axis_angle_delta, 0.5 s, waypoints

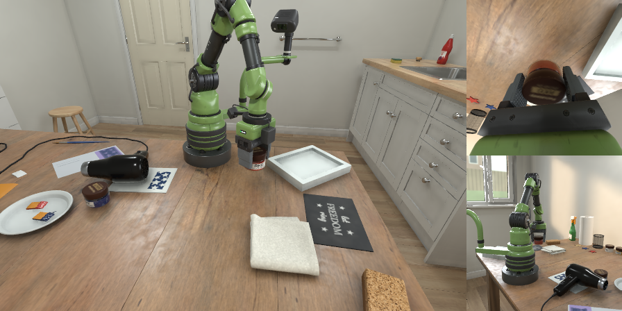R 275 -18 123, 0 -1 -100, -16 99 -1, 61. Camera 669 -383 424, -70 53 -48, 60 80 0

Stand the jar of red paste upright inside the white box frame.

position: 0.1 18.1 -2.7; rotation: 0.08 0.00 1.00 5.4; gripper: 5.1
